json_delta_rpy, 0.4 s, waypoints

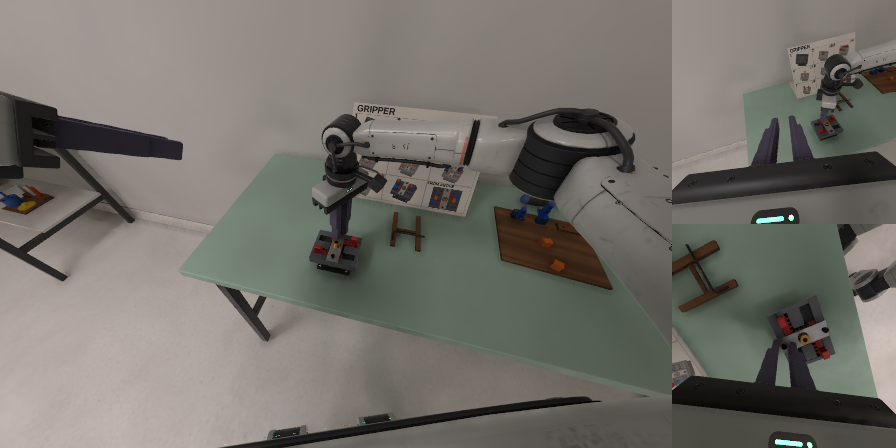R 533 -64 80, 0 1 -100, -61 80 1, 18. L 455 191 376, 69 -43 -58, -53 -85 0, 19. Base. Head -7 48. Camera 149 -9 531, 67 -8 -74, -11 -99 0

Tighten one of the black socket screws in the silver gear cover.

{"right": {"position": {"x": -0.1, "y": 0.2, "z": -0.1}, "rotation": {"roll": -0.4, "pitch": 0.1, "yaw": -2.0}, "grip": 0.06}, "head": {"pan": 0.1, "tilt": 0.0}}
